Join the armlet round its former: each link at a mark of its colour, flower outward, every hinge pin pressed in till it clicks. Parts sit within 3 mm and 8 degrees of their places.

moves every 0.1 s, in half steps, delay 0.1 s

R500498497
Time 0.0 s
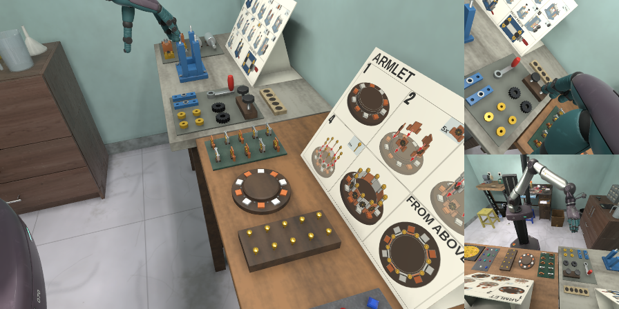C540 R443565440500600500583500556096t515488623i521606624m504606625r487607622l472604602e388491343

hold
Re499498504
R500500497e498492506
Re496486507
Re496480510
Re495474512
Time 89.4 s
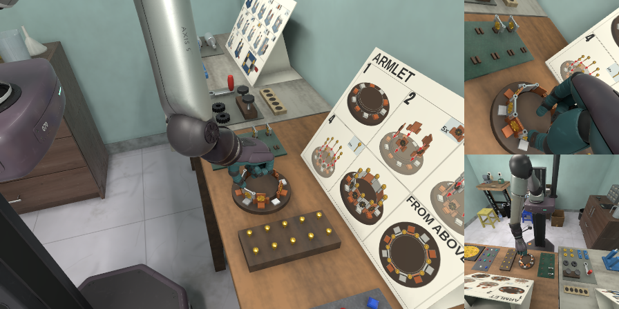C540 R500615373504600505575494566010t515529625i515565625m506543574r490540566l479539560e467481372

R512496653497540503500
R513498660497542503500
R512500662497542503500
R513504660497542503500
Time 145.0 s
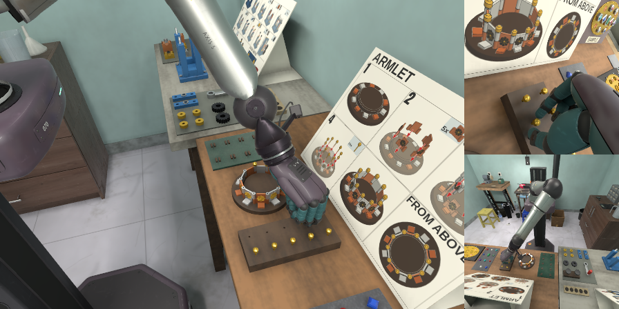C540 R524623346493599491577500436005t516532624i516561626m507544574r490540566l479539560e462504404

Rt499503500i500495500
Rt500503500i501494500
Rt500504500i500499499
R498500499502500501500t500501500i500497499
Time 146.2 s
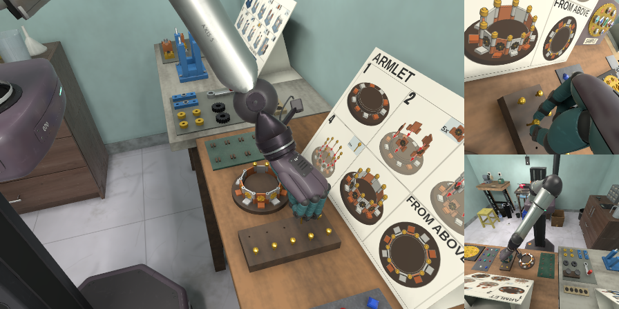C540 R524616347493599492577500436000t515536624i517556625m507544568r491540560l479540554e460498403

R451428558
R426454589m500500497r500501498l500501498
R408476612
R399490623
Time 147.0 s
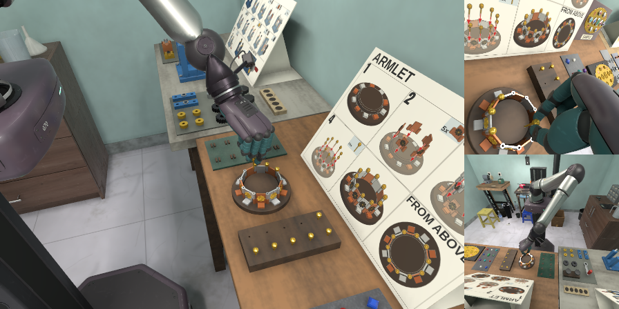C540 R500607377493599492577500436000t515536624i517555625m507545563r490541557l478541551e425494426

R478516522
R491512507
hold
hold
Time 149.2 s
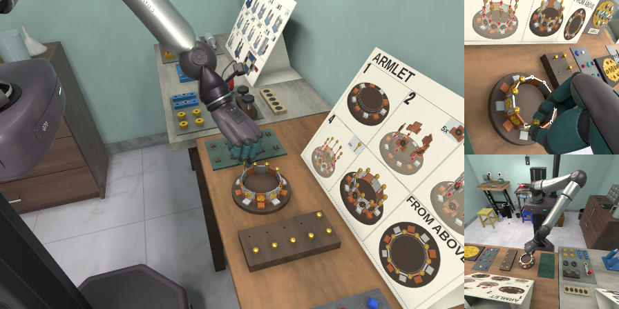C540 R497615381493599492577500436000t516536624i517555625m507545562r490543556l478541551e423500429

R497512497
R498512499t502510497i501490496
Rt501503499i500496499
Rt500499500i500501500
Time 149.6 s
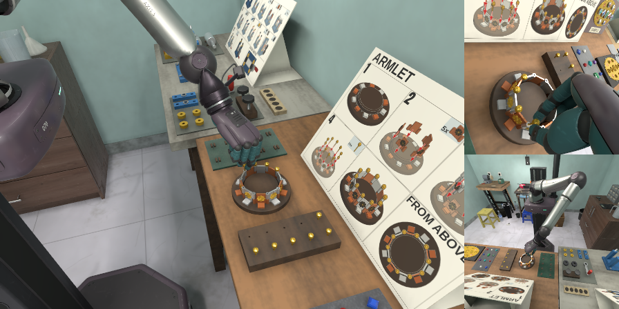C540 R497617381493599492577500436000t516536624i517556626m507545562r490543556l478541551e424502429

Rt500497500i500503500
R499500497t500495500i500505500
Rt500493500i499508499m500499505r500500503l500500503
Rt500496501i499506500m500499504r500499504l500499503
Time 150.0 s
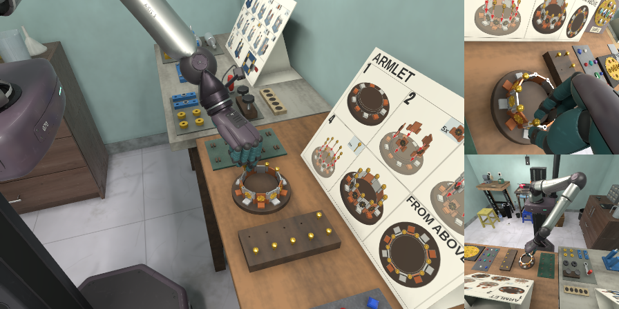C540 R497617381493599492577500436008t516530624i517561625m507545564r490543557l478541552e424502429

Ri499503500m500499507r500498507l501498506
Ri499501500m500500504l500498504
R499494497i499500500m500501504r500500503l500500503
R499490497t499500500m500500502r500500502l500500502
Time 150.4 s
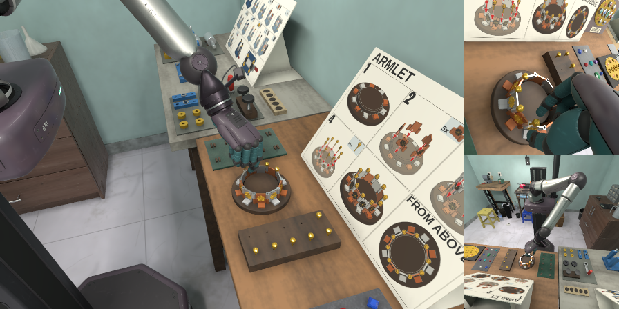C540 R497617381493599492577500436011t516529625i515565625m507544570r490541564l478539557e424502429

R501484496m499500502r500500502
R507480494m499500502
R513478490m500500502r500499501l500500501
R516480487
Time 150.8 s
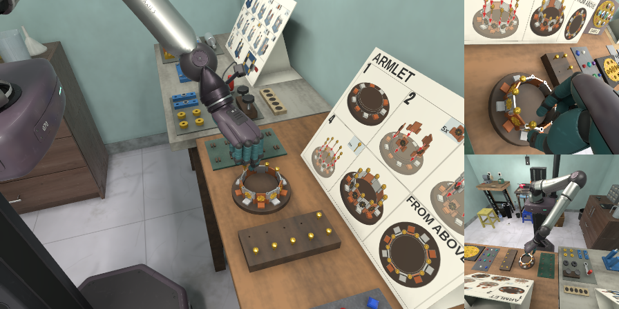C540 R498614380493599492577500437011t515529625i515565625m506544573r490541566l478539559e424500429

R517486485m500500501
R514492486m500500501
R509500488
R505506493
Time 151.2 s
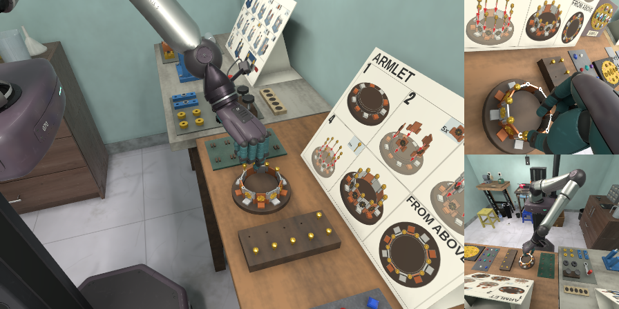C540 R501613378493599492577500436011t515529625i515565625m506544574r490540566l478539559e426498427

R500510496
R499514497
R499516497
R498520499t501500500
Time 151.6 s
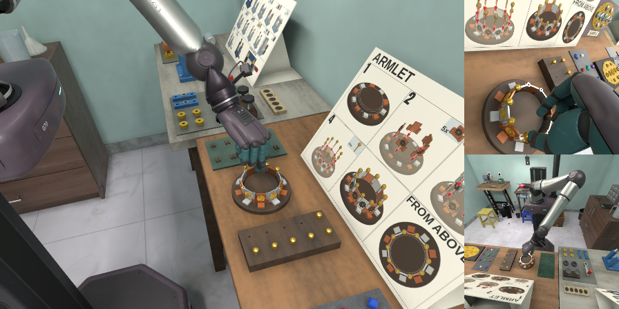C540 R501614378493599492577500437011t514528625i515565625m506544574r490540566l478539559e428500427

R498522499
R496524499t502501500
Rt503501500
hold
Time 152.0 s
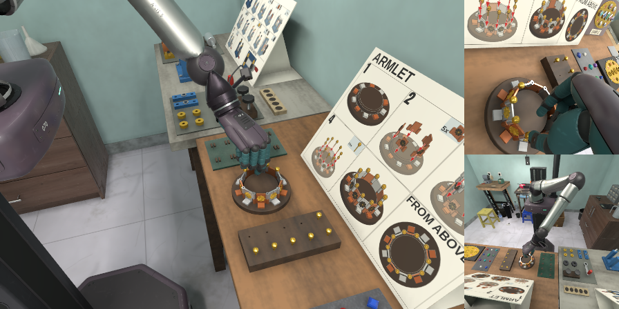C540 R501617378493599492577500437011t513529624i515565625m506544574r490540566l478539559e428501427

hold
Rt504500500
hold
hold
R499502497t505500501
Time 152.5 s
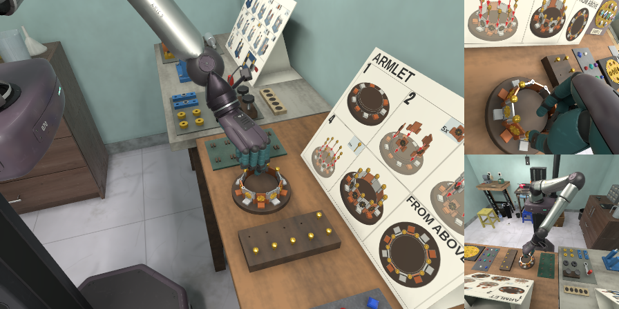C540 R501617378493599492577501437011t514529624i515565625m506544574r490540566l478539559e429501427

R500492496
R508478490499496497500
R522466478499488497500
R544468455499474497500t501500500
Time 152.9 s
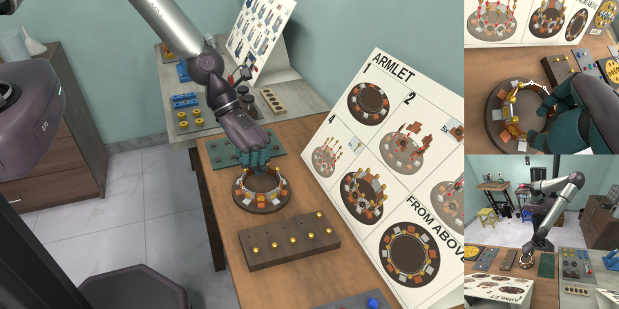C540 R502615378493599492578500438011t518529625i515565625m506544574r490540566l478539559e429499426

R569478431500460500500t498500500
R594490411500448500500t497500500
R609494399500440500500
R613496397501438498500
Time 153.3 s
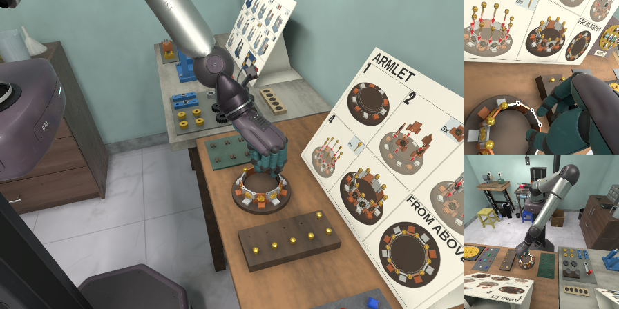C540 R513612367495599490590500456011t516529625i515565625m506544574r490540566l478539559e450489408

R607496399501440496500
R587506417501450496500
R566518438501462496500
R538524464
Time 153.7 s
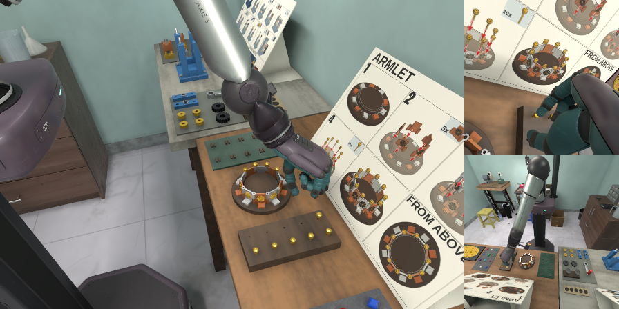C540 R530613352498599489599500486011t515529625i515565625m506544574r490540566l478539559e468484378

R518524481501488498500
hold
R500508496
hold
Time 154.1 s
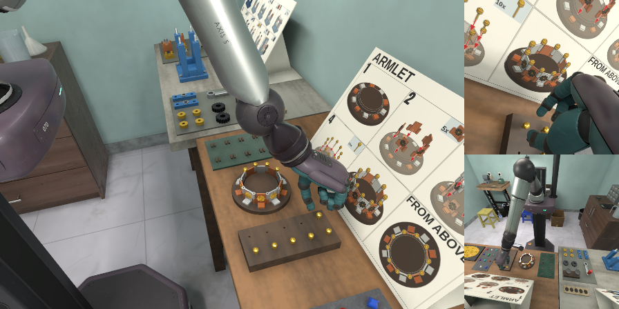C540 R533617348500599489600499493011t515529625i515565625m506544574r490540566l478539559e471487372

hold
hold
R500508500502500501500
R499516502
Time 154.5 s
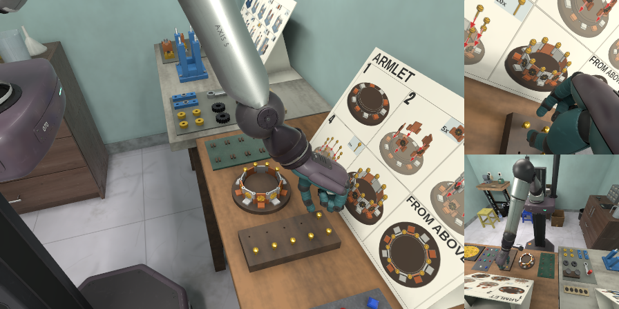C540 R533617348500599489600499494011t515529625i515565625m506544574r490540566l478539559e471487372

R497522501
R497524501
R498520499
R498516499
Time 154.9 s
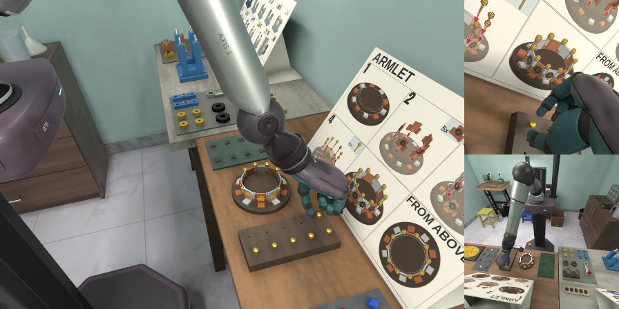C540 R533621349500599490600500494011t515529625i515565625m506544574r490540566l478539559e473490372

R498510499
R498506499t500506500i501495500
hold
Rt499506500i500495500
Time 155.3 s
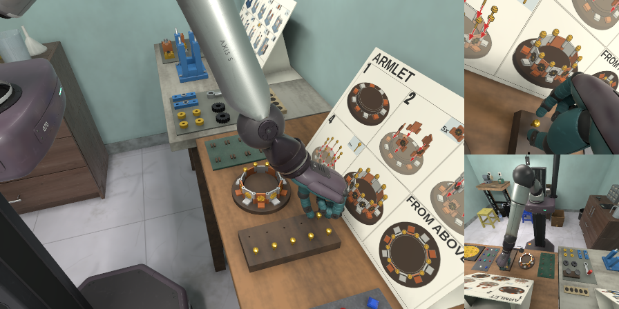C540 R533622349500599490600500494005t515533625i516561626m506544574r490540566l478539559e473491372

Rt500505500i500495500
Rt500505500i500495500
Rt500500499i501494500
Rt501505498i501496498
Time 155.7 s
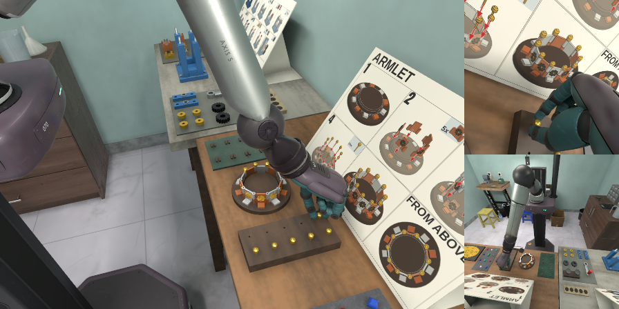C540 R533622349500599490600500494000t515535625i516558626m506544574r490540566l478539559e473491372

Rt501511496i502491496m500500498r500501498l501500498
Rt502517494i502488494m500500497r500500497
Ri502487495m500500497r500500497l501500497
Rm500500497r500500497
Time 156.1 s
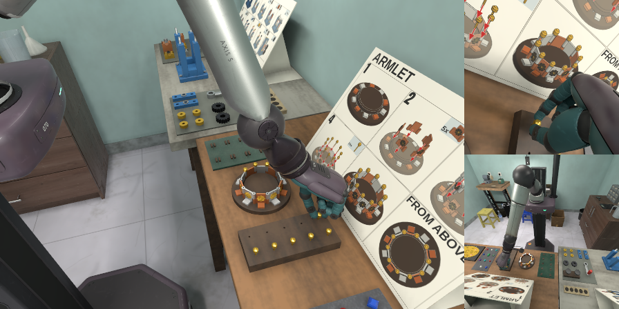C540 R533622349500599490600500494000t515537624i516557625m507544571r490540563l479539557e473491372

R498488499m500500497r500500497l501500498
R498474499t501510497i501491497m500500497r500500497l500500498
R495444502t501506498i501494498m500500497r500500497l500500498
R484420507m500500497l500501498
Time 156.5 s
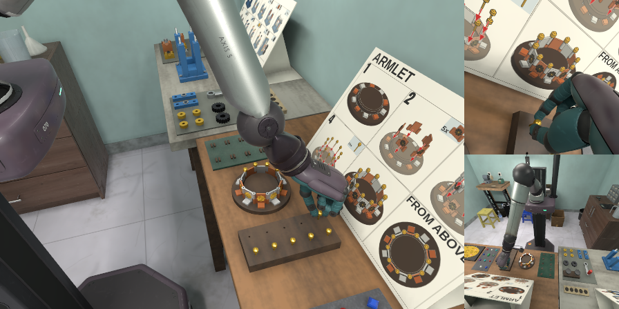C540 R533619349500599490600500494000t515537624i516557625m507544568r490540560l479539554e472488372

R460416525m500500497r500501498
R430430545l500501499
R395456568501500503500t501508498i501493498r499502499
R371476584t501509498i501492498l500501499
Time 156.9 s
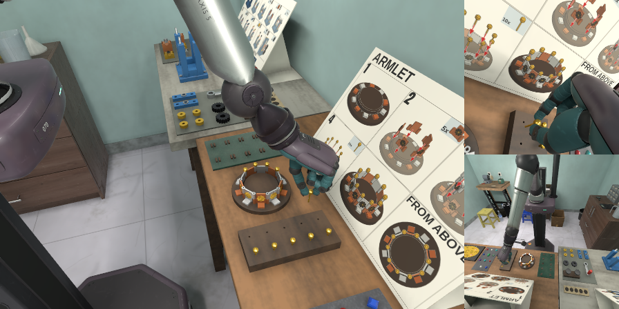C540 R524607355500599490600500494000t515537624i516557625m507544565r490541558l479541553e463477377

R359490592t501510497i501490497m500501499r499501499
R360496590t501511497i502488496m500501498r500501499l500501499
R382504573t501513496i502487495r500501499
R409510556t501514495i502486494r500501499l500500499
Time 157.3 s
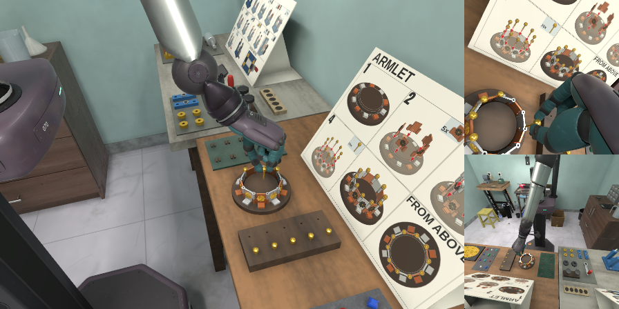C540 R503606370499600490600500494000t515537624i516557626m507545563r490543557l478542552e449473395

R444516532
R470518516500500500500
Rt502514495
hold
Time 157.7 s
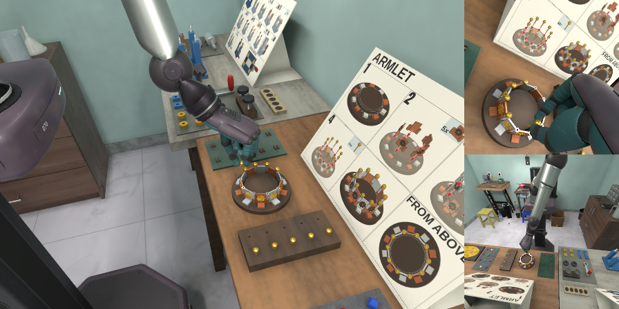C540 R496609374499599490600500494000t515537624i516557625m507545563r490543556l478542551e446476401

hold
hold
R496504499
R496510499
R496514500
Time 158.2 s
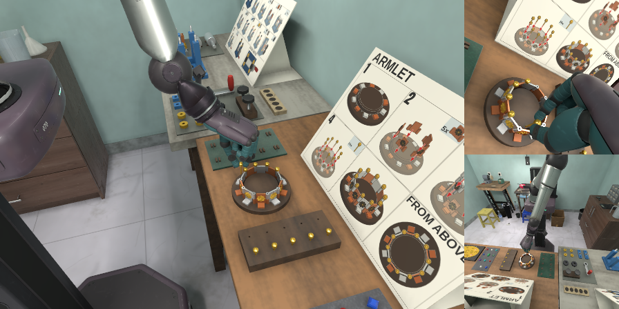C540 R495610375499599490600500494000t515537624i516557625m507545563r490543556l478542551e446477402

R496514499
R496512499
R499512497
R499510497
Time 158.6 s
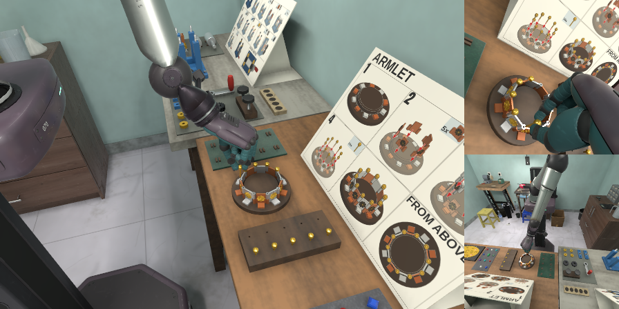C540 R495612375499599490600500494000t515537624i516557625m507545563r490543556l478542551e447479403

R499508497
R499506497
R499504497
hold
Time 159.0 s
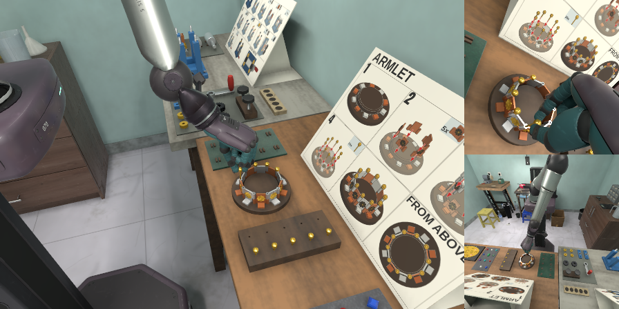C540 R495614375499599490600500494000t515537624i516557625m507545563r490543556l478542551e448480403

hold
R498500499
hold
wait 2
R499504497
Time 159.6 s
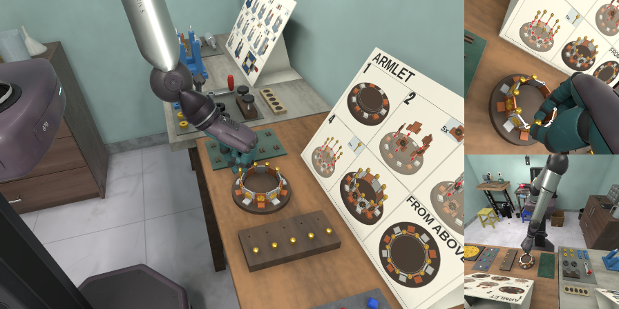C540 R495614375499599490600500494000t515537624i516557625m507545563r490543556l478542551e448480403

R497508497
R497512497
R496514499
R498514499
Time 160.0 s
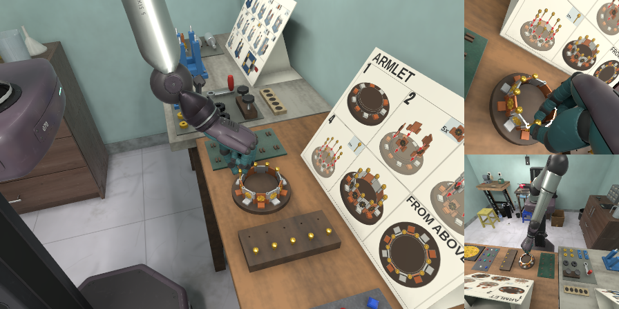C540 R495615375499599490600500494000t515537624i516557625m507545563r490543556l478542551e449482404

R498512499t502511497i502490497e504516512
Rt501504499i501496499
Rt500499500i500501500
Rt500497500i499503500
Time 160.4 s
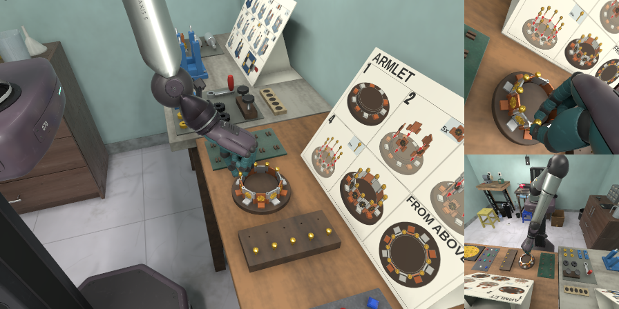C540 R495617375499599490600500494000t515537624i516558625m507545563r490543556l478542551e449484405

Rt500495500i499504500
Rt500492500i499507500m500498503r500498503l501498502
Rt500494500i499504500m500499503r500497504l501497503
Rt500497500i500502500m500499507r500498507l500499504
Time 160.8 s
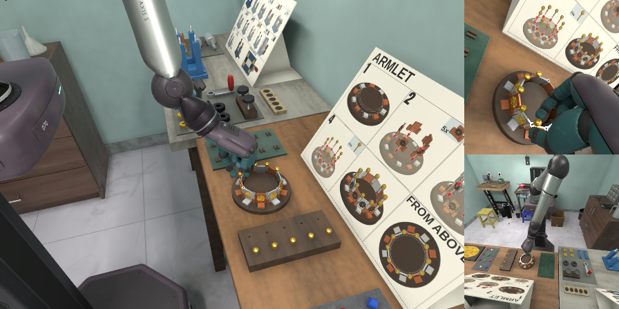C540 R495617375499599490600500494009t515530624i515564625m507544565r490542558l478540552e449484405

R499498497m500500505l500499503
R499494497r500500504
R499490497m499500502l501500502
R501484496m499500502r500500502l501500502
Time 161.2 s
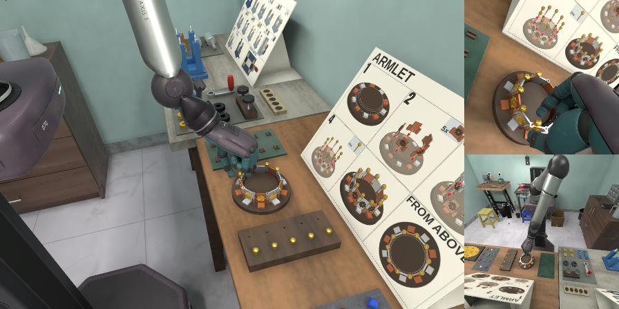C540 R495617375499599490600500494011t515529624i515565625m507544570r490540564l478539556e449483405

R505480493m500500502
R513478494m500500502l500500502
R519480495m500500502
R521486496m500500502
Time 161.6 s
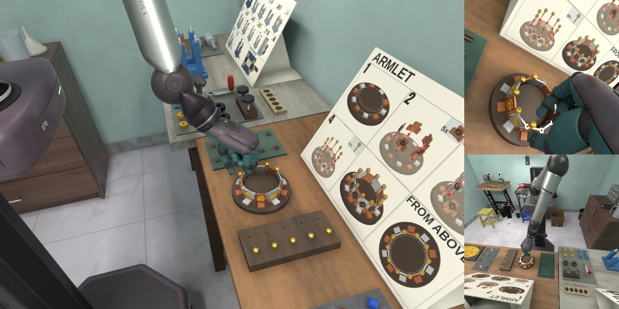C540 R496614374499599490600500494011t515529624i515565625m506543573r490540566l479539558e448480403

R519492497
R512498498
R507504499
R501510498
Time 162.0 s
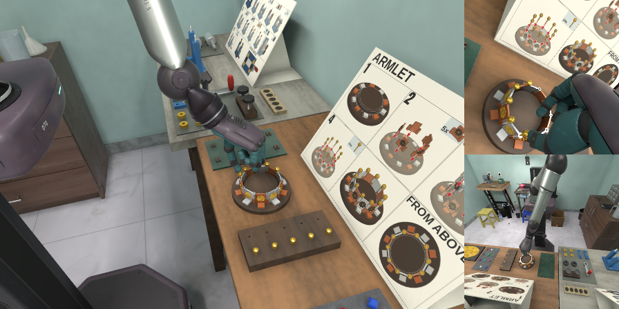C540 R499613374499599490600500494011t515529624i515565625m506543574r490540566l478539559e449480402

R499514497
R499516497
R499518497
R499522497
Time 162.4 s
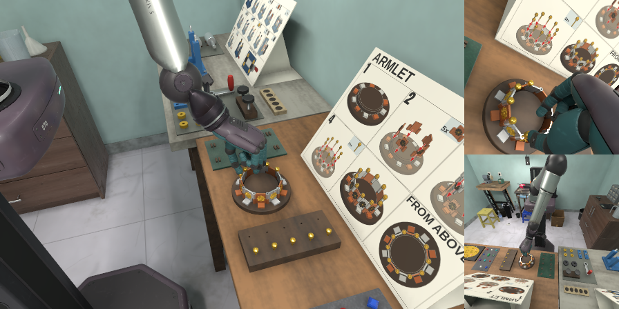C540 R499615374499599490600500494010t514529624i515565625m506543574r490540566l478539559e450482403

R497522497t501500500
R497518497
R497512497t502500500
hold
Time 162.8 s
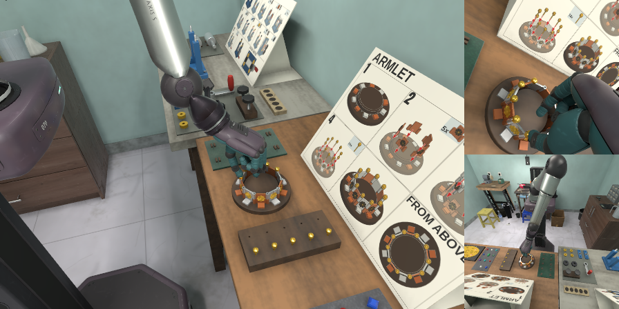C540 R499617374499599490600500494010t514529624i515565625m506543574r490540566l478539559e451484403

hold
R499500497
R501490496498498499500t503499501
R512476486499494497500
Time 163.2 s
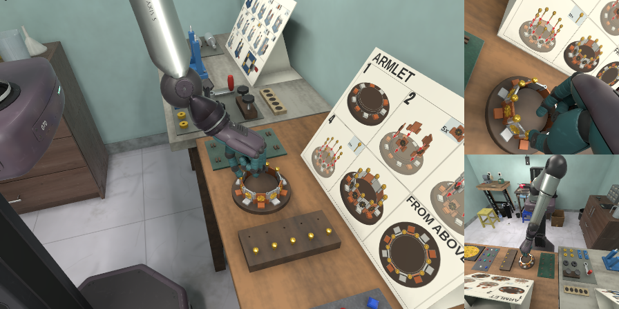C540 R499617374499599490600501494010t515529624i515565625m506543574r490540566l478539559e451483403

R526464472499486497500t502499501
R555466442501472498500
R582478419500458500500t499501500
R606490396500448500500
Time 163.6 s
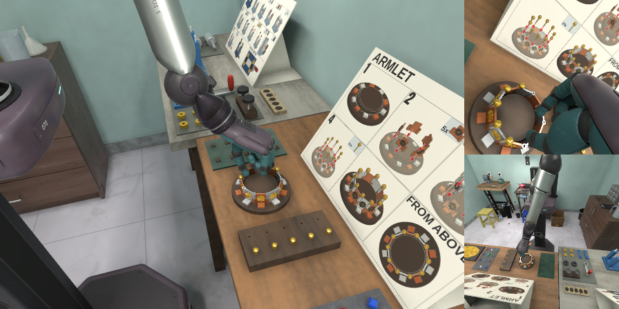C540 R506612367501599489600500507011t516528625i515565625m506543574r490540566l478539559e458478390

R617496385500442500500e585498284
R615496385501442498500t499500500e565506280
R607494390501446498500e541516290
R592500401501454498500e528528322
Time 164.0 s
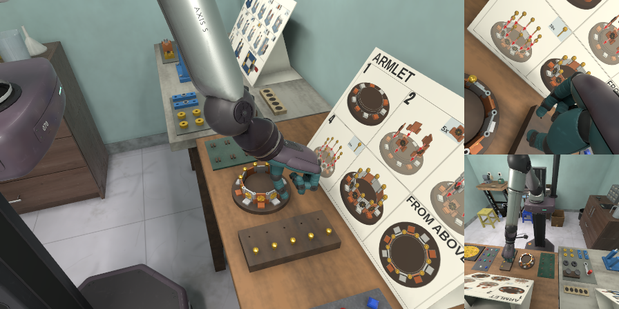C540 R525612350504599490593500537010t515529625i515565625m506543574r490540566l478539559e469479357

R574512418501464498500
R554524440500474500500
R531528465500484500500
R513522484
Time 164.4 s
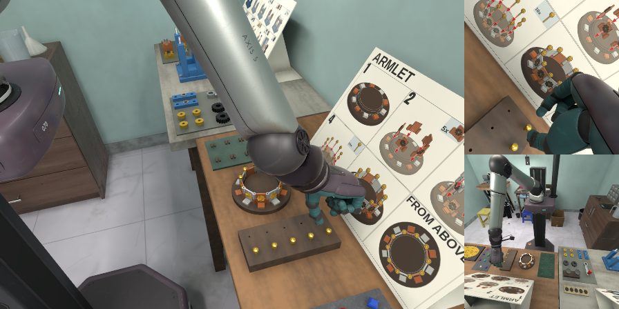C540 R535615339505599491585501553010t515529625i515565625m506543574r490540566l478539559e473485339

hold
hold
hold
hold
hold
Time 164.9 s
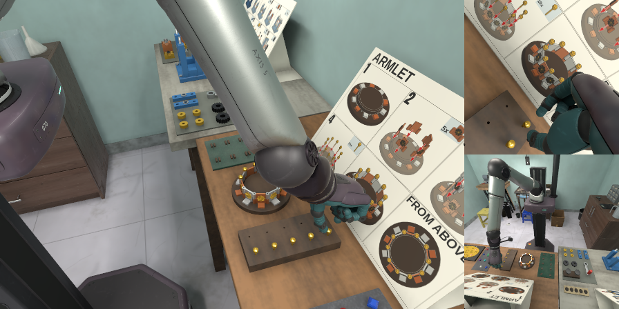C540 R536617339506599491584500554010t515529625i515565625m506543574r490540566l478539559e473487338

hold
R499500502
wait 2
R497506501
R497514503
R497522503
R497524501
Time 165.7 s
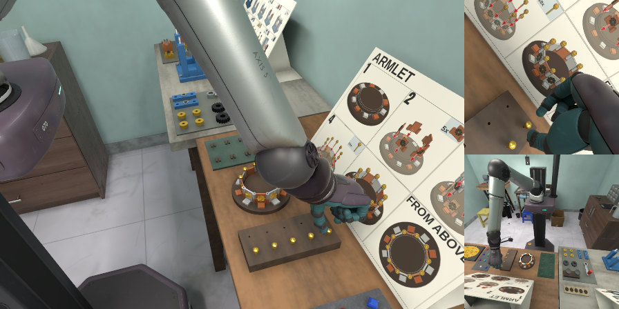C540 R536618339506599491584500554010t515529625i515565625m506543574r490540566l478539559e474488339

R497522501
R498516499
R498510499
R498506499t500506500i500495500
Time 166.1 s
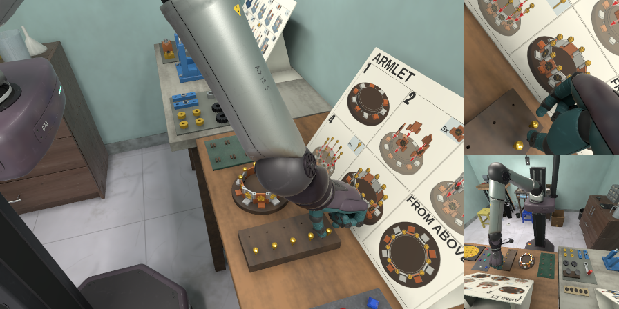C540 R536622339506599491584500554010t515529625i515565625m506543574r490540566l478539559e475491338

hold
Rt500506500i500494500
Rt500506500i501494500
Rt500506500i501494500
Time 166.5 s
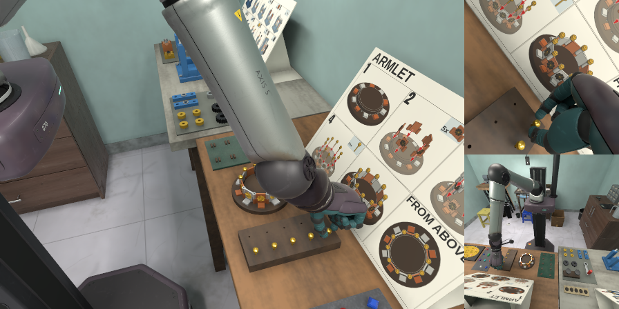C540 R536622339506599491584500554002t515535625i516559626m506543574r490540566l478539559e476491338

Rt500501499
Rt501507497i501494497m500500499
Rt501513495i502489495m500500497r500500497l501501498
R498498499t501517494i502486494
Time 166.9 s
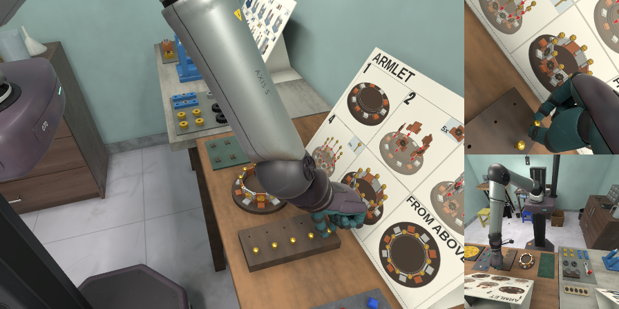C540 R536622339506599491584500554000t515536625i516556626m506543574r490540566l479539559e476491338

R498486499m500500497r500500497l501500497
R497472501m500500497r500500497l500500498
R494442504t502515495m500500497l500500498
R482418512m500500497r500500497l500500498
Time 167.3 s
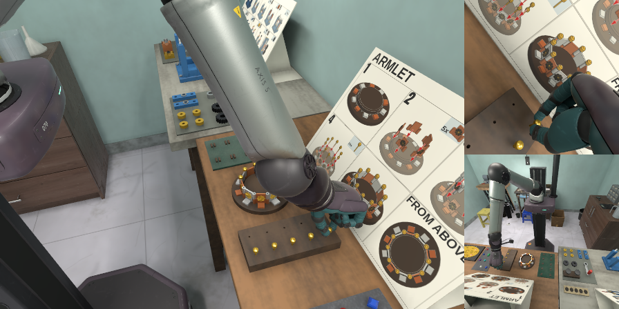C540 R536620339506599491584500554000t515537624i516556625m506544570r490540562l479540556e474488339

R455416532
R425432554m500500497r500501497l500501498
R393458580502500501500
R371480597m500500497r500501498l500501498
